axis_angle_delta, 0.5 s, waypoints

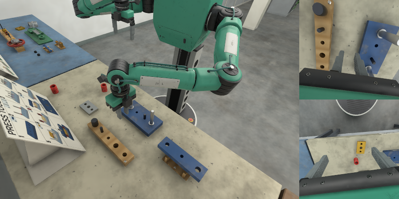R 390 -168 269, 0 0 -100, 0 100 0, 110. L 693 112 104, -1 0 -100, -100 9 1, 26. Camera 997 453 631, -59 -41 -70, -61 79 6

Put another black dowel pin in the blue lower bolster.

right position: 0.0 0.0 0.0
left position: 7.6 -4.2 -0.9; rotation: 0.22 -0.97 -0.05 0.5
